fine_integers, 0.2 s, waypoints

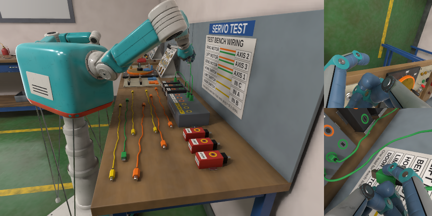R 452 -436 1094, 69 9 -72, 56 -70 44, 0, tips 0 26 79, 18 0 126, 0 19 126, 15 0 92. L 484 360 1030, 32 47 -82, -25 88 41, 0, tips 0 -26 78, 25 0 123, 0 -25 124, 15 0 92. Base. Camera -492 -868 1256, 78 49 -39, 54 -84 0
45228,-43602,109370,25054,10945,10683,0,0,2597,7878,1775,0,12596,0,1932,12618,1466,0,9243,48366,35952,103002,-2333,26687,6505,0,0,-2587,7839,2513,0,12308,0,-2457,12372,1464,0,9250,0,0,0

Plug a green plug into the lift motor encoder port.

47866,-41631,108810,24800,10862,11025,0,0,2292,8436,708,100,12187,0,716,12167,1883,0,8326,48375,35935,102995,-2333,26700,6513,0,0,-2344,8456,2518,0,12341,0,-2443,12379,1778,0,8385,15,-1,3
